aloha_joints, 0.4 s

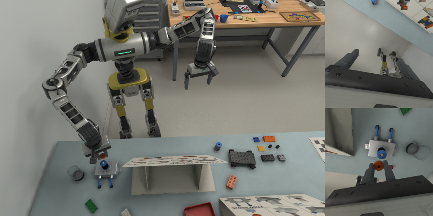R joints 94 29 -102 60 -82 82 -158, 578 -228 148, 0 0 -100, 13 -99 0, 27. L joints -38 132 48 91 122 -91 31, 446 300 344, 0 0 -100, 0 -100 0, 110. Torso joints 483. Base. Camera 1018 -54 958, -61 18 -77, 30 95 -1
[-0.660, 2.307, 0.842, 1.586, 2.130, -1.591, 0.538, 1.00, 1.637, 0.511, -1.787, 1.040, -1.429, 1.439, -2.756, 0.24, 0.483, 0.000, 0.000, 0.000]

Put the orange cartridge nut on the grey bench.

[-0.660, 2.307, 0.842, 1.586, 2.130, -1.591, 0.538, 1.00, 1.572, 0.565, -1.829, 1.367, -1.509, 1.328, -2.471, 0.12, 0.483, 0.000, 0.000, 0.000]
